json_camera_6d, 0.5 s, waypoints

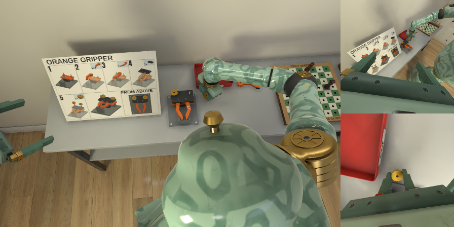R 163 -82 1065, 1 38 92, 55 77 -33, 28. L -326 20 564, 56 -34 76, 67 73 -16, 110. Base. Camera 993, -1 -38 -93
{"right": {"position": [0.163, -0.082, 1.065], "rotation": [0.835, -0.511, 0.205, 0.551, 0.769, -0.325], "gripper": 0.028}, "left": {"position": [-0.326, 0.020, 0.564], "rotation": [0.495, -0.595, -0.634, 0.667, 0.727, -0.161], "gripper": 0.110}, "base": [0.000, 0.000, 0.000]}

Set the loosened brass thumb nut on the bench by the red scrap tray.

{"right": {"position": [0.168, -0.073, 1.087], "rotation": [0.905, -0.396, 0.154, 0.425, 0.836, -0.347], "gripper": 0.042}, "left": {"position": [-0.326, 0.020, 0.563], "rotation": [0.495, -0.594, -0.634, 0.667, 0.727, -0.161], "gripper": 0.110}, "base": [0.000, 0.000, 0.000]}
